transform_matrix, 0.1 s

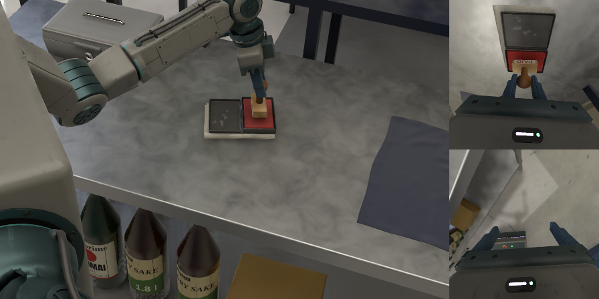R 725 -239 35, 0 0 -100, 0 -100 0, 110. L 657 470 96, 23 -13 -97, 47 88 -1, 29. Camera 86 -509 975, 33 65 -69, 90 -42 3
right matrix: 1.000 0.000 -0.002 0.725 0.000 -1.000 -0.002 -0.239 -0.002 0.002 -1.000 0.035; gripper: 0.110
left matrix: -0.853 0.470 0.226 0.657 0.452 0.883 -0.129 0.470 -0.260 -0.008 -0.966 0.096; gripper: 0.029

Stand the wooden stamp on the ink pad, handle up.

right matrix: 1.000 0.000 -0.001 0.724 0.000 -1.000 -0.001 -0.240 -0.001 0.001 -1.000 0.035
left matrix: -0.854 0.468 0.228 0.658 0.450 0.884 -0.125 0.471 -0.260 -0.004 -0.965 0.091; gripper: 0.018
